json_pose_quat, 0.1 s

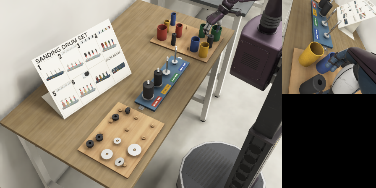R 394 -280 101, 0 0 -100, 42 91 0, 50, tips 12 8 105, 20 71 106, 5 71 106, -8 34 55, -18 33 50. Base. Camera -213 974 1107, 44 -50 -74, -75 -66 0
{"arm": {"position": [0.394, -0.280, 0.101], "rotation": [0.000, 0.217, 0.976, 0.002], "gripper": 0.050, "thumb": [0.012, 0.008, 0.105], "index": [0.020, 0.071, 0.106], "middle": [0.005, 0.071, 0.106], "ring": [-0.008, 0.034, 0.055], "little": [-0.018, 0.033, 0.050]}, "base": [0.000, 0.000, 0.000]}

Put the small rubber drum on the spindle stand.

{"arm": {"position": [0.395, -0.280, 0.092], "gripper": 0.048, "thumb": [0.013, 0.010, 0.105], "index": [0.020, 0.070, 0.106], "middle": [0.005, 0.069, 0.106]}}
